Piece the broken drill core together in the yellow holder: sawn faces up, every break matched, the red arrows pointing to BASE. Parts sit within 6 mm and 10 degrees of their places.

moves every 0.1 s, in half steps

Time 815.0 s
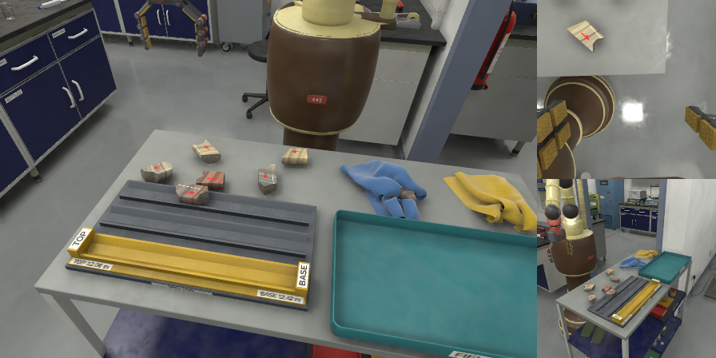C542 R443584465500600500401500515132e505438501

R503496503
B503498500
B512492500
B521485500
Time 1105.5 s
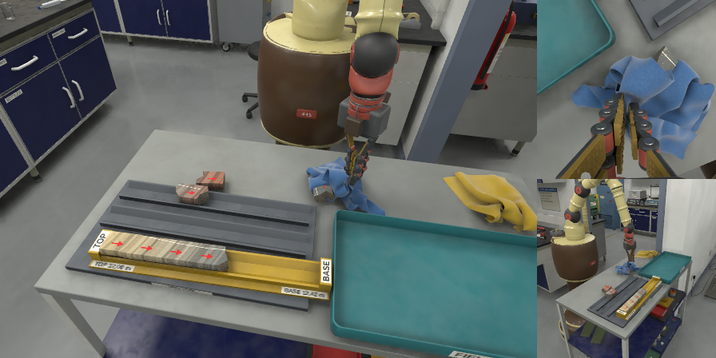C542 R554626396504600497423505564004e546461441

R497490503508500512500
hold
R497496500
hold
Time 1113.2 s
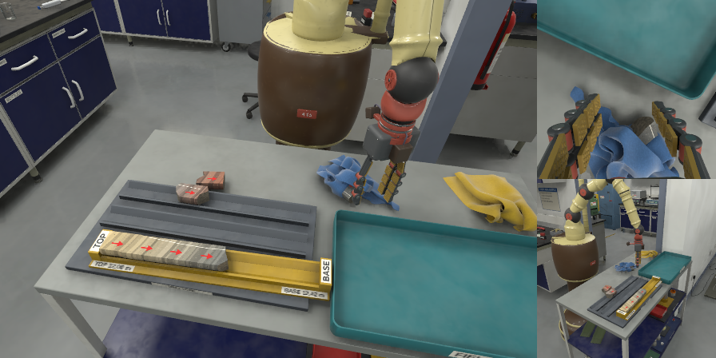C542 R563632385500600501405500470064e555470433

R494536508504498501500
R491518511512494502500
R489502514520492504500
R487496515526490506500
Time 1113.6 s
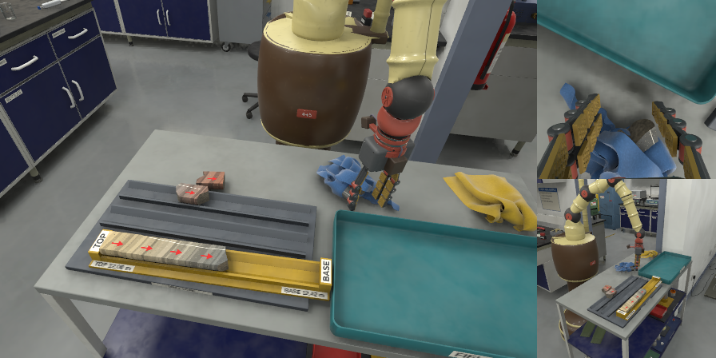C542 R562638387498600507406501467064e555475429

R489498517531488507500
R489498514533486507500
R489496514533486507500
R489496514533488507500
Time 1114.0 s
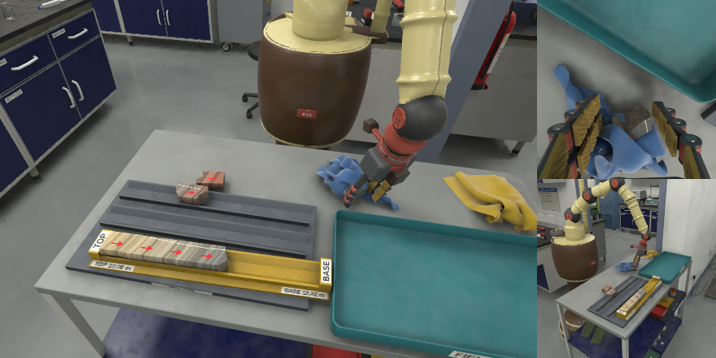C542 R560638390491595531409506458064e556483424

R489496514532488508500
R489498514532488508500
R493498512531488507500
R493498512531488507500
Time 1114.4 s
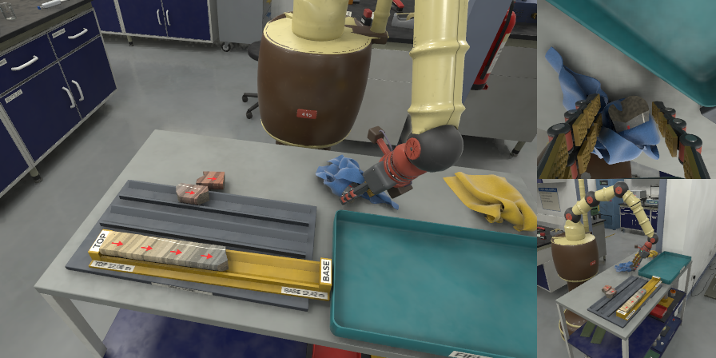C542 R558637392484586549412511453064e558494418

R493498512529488506500
R494498511522490505500
R496500507515494504500
R498498506507496504500
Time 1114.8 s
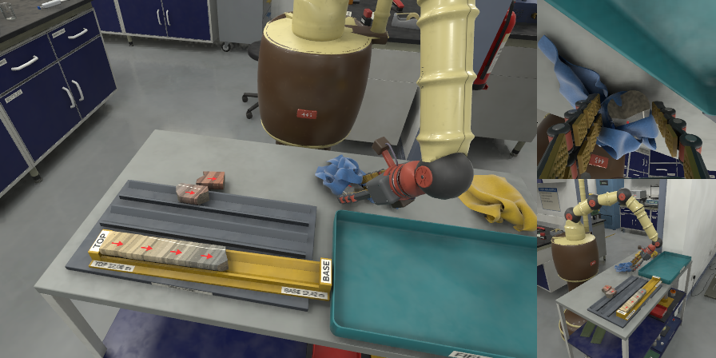C542 R557638393476574563416517449064e560503414

hold
R499496502500500500500
hold
R497498500500500500492
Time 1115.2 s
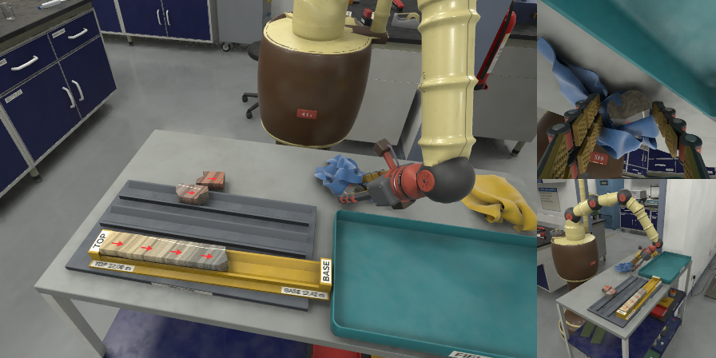C542 R557638394476573564416517448064e561504414

R497498500500498497500
R497498503501498496500
R496496502504496493500
R494498501503494490500
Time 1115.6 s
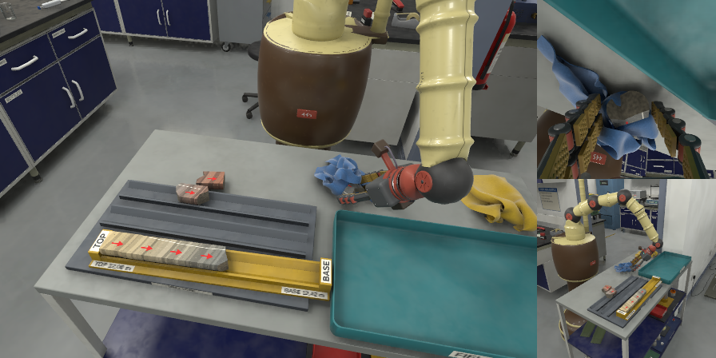C542 R557638394476573564417519448063e560505414

R494498501503494490500
R495498503505494491500
R496498502504496493500
R496498502502496494500
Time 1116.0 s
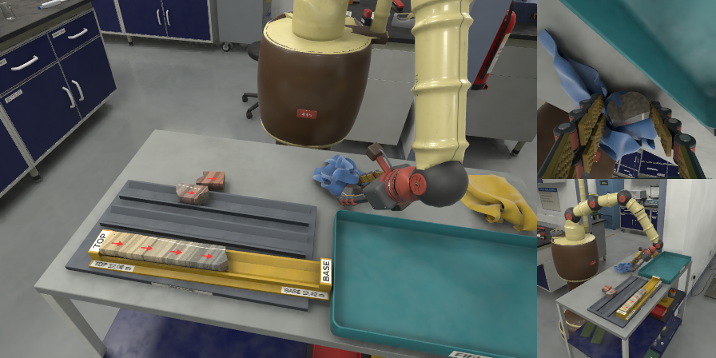C542 R556638393479573565421527445056e559505413

hold
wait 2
R499496502500500500490
R499496502500500500490
R497496503500500500490
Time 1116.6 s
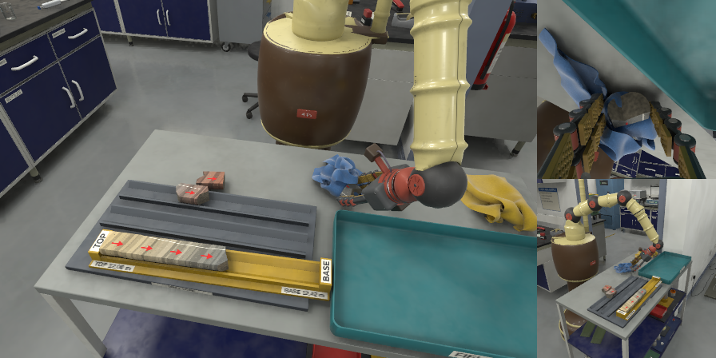C542 R556638393479572566422528444056e558506413

hold
R497498503500500500490
R499498502500500500490
R499496502500500500490
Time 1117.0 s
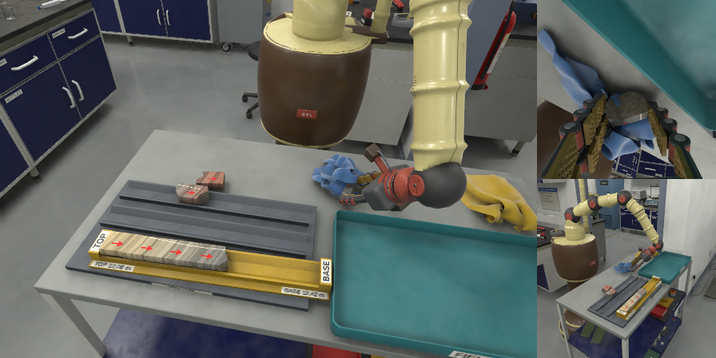C542 R555638393479572566422528444049e558506413

R500496503498500499490
hold
hold
R497498503
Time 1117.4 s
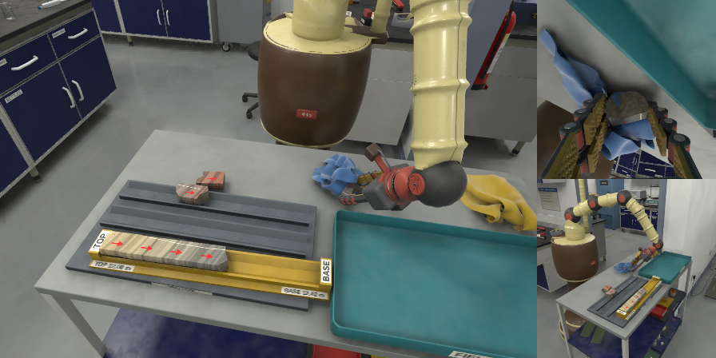C542 R556638393479573566422528444048e558505413

hold
hold
R497482503
R497466503
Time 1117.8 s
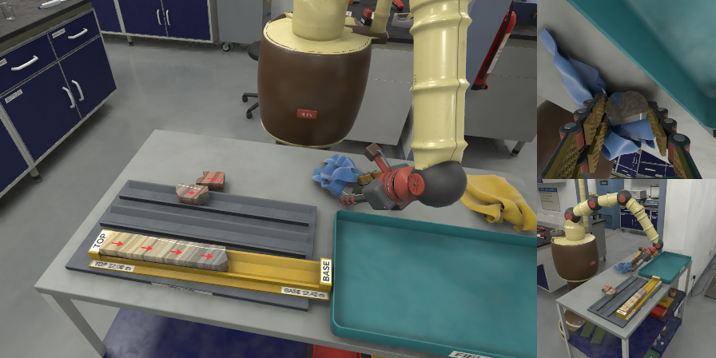C542 R555637393479572566422529444048e558505413

R496456502494504501500
R496454502490508500500
R496460505483512499500
R495468503476516498500
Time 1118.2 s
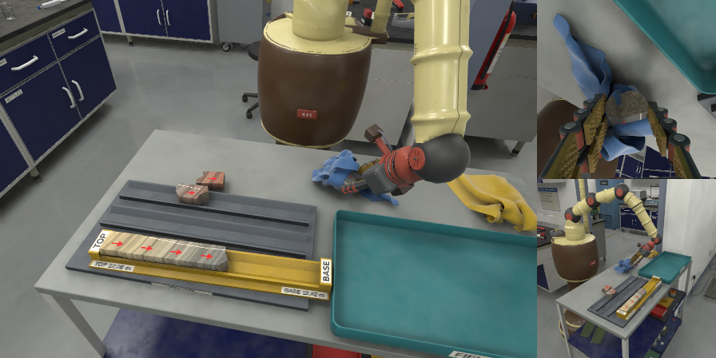C542 R555630393482576562420526445048e556493417

R493472505473520498500
R493470505472522500500
R492470504472520500500
R492470504470520502500
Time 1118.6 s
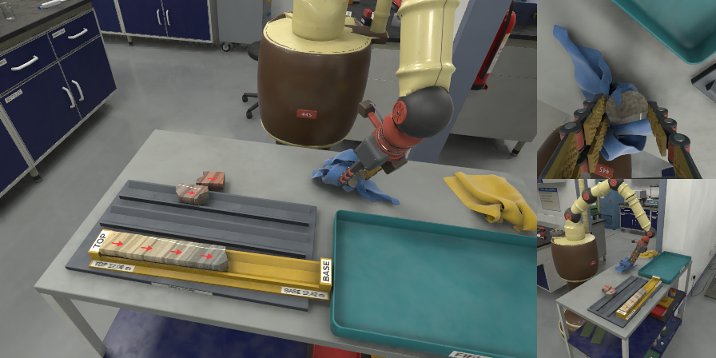C542 R554624394491589545412514454048e552478426

R493468502471520504500
R493468505472520506500
R493470505472520506500
R493470505472520506500
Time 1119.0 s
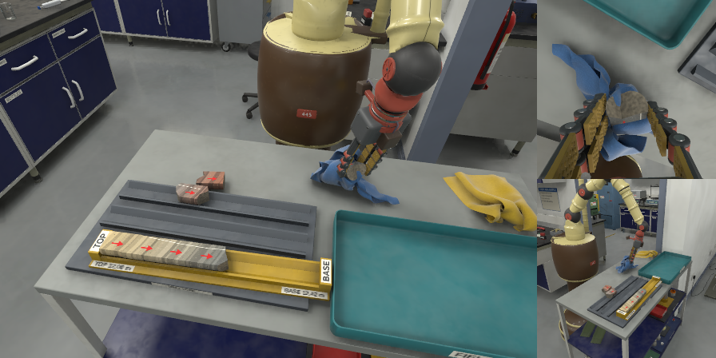C542 R553619394493596526406502466048e550466436

R492470504472520508500
R491470505472520508500
R493470502471518504500
R493472502470518499500
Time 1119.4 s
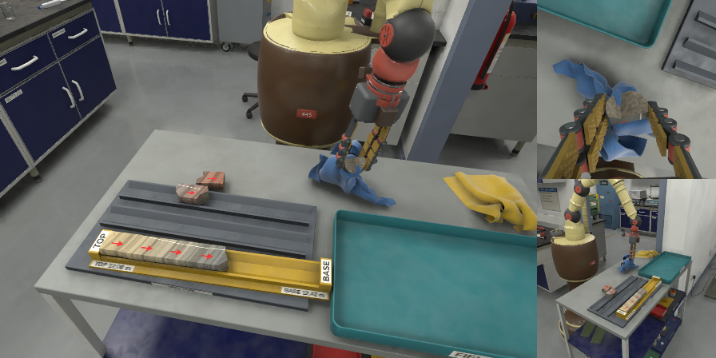C542 R551614395491599509403493479048e550456447

R492474501470518496500
R491474498469518493500
R493474496468516495500
R494474498470516496500
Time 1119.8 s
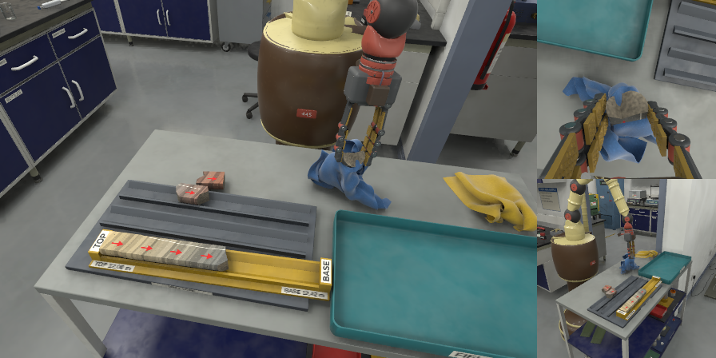C542 R550610394494599487400493493048e548449456

R494476501473514496500e496488533
R496478502477512497500
R496480502478512498500
R496480502480512499500
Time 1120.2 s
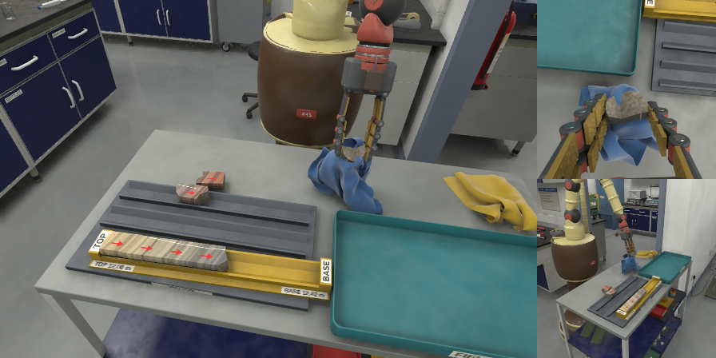C542 R549606393494595470400495504048e547449468

R496482505480510499500
R496482502482510500500e497524560
R494482501482510500500
R493484499479512501500
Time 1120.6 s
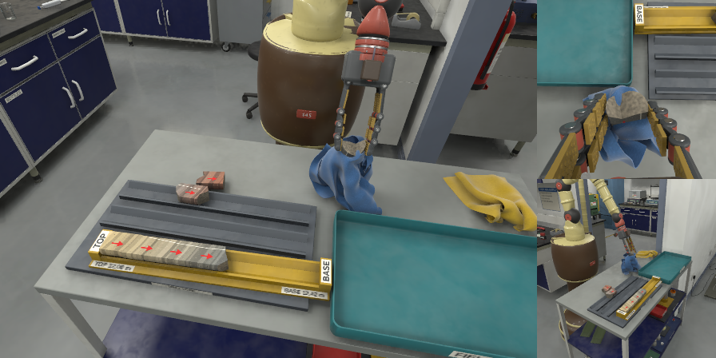C542 R548602393491589456401496513048e545454483

R493480499477512499500
R493478505476512501500
R493476502473514504500
R494480501476512504500e494540552
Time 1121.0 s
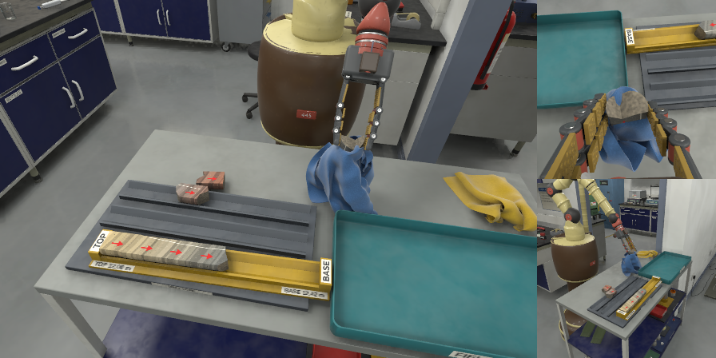C542 R547599393485580442403498523048e543466503

R497484500480508502500e499516523
R497490500489504501500
hold
R497492503
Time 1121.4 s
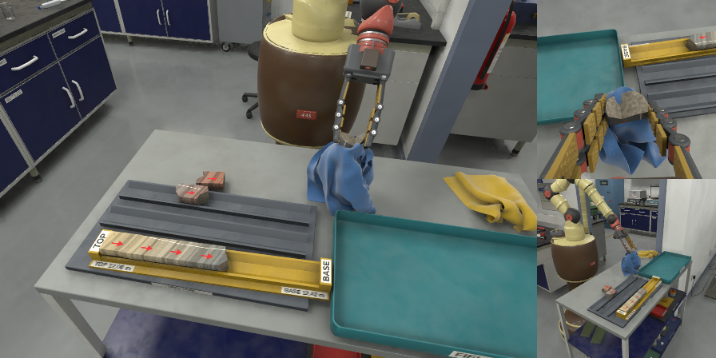C542 R547597392481574435404499527048e543469506

hold
hold
hold
hold
hold
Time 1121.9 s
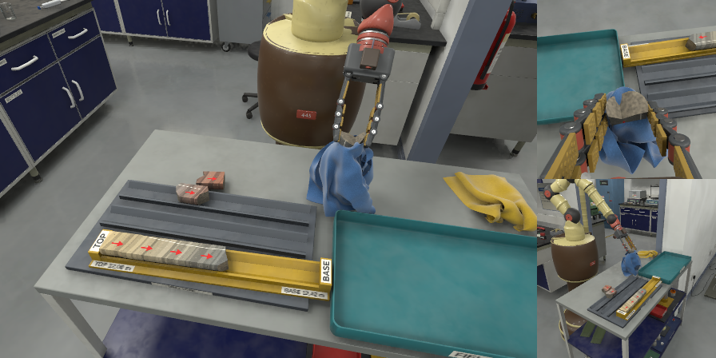C542 R547597393481574436404499527048e543469506

hold
R500500503498506499500
R505504504498514496500
R510508503497522495500e513500469
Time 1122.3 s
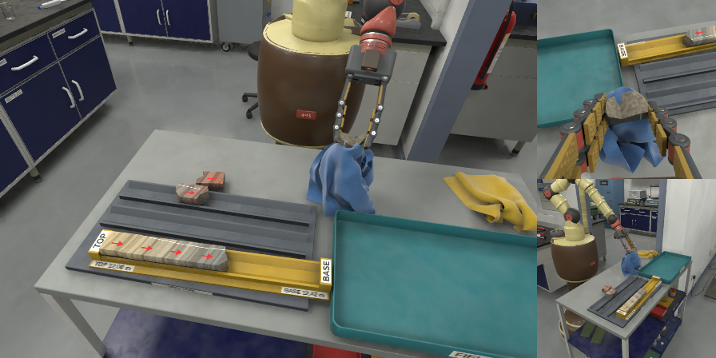C542 R548598393478574437406501533048e544469505

R513510503498526493500
R514512501496528492500
R515516504495530491500
R515512507494532492500
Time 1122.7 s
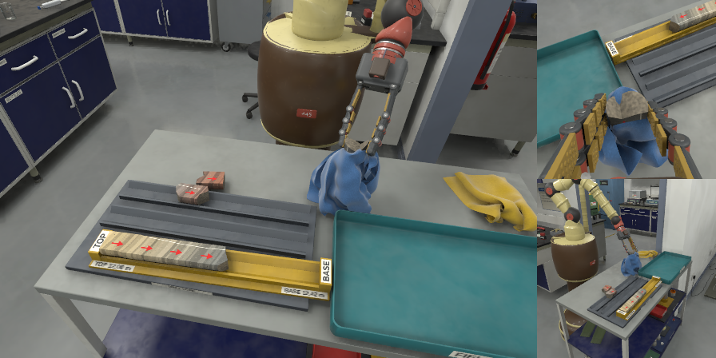C542 R551602393469574440415507553048e547470499

R515512507495532493500
R516514503495532493500
R516516503494532492500
R516514505492532494500
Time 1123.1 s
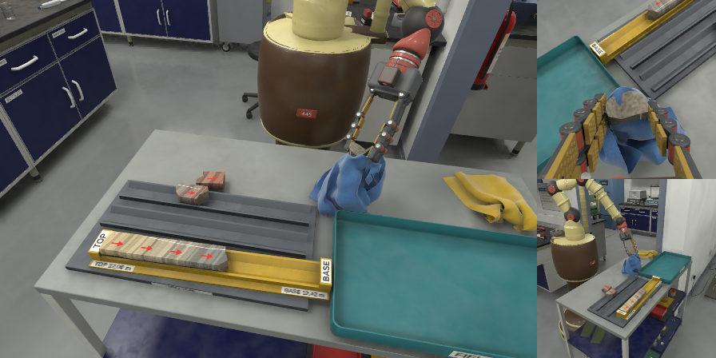C542 R555605393459573446431513571049e552474492

R515514507492530494500
R516512505491530495500
R515514504491532495500
R516514505493532496500
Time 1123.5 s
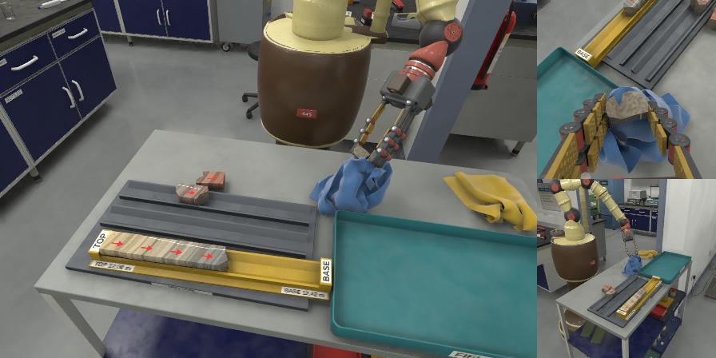C542 R558609394449572453450520584049e558479487

R516514505493532496500
R516512505491530495500
R515514504493530496500
R509522505494522498500
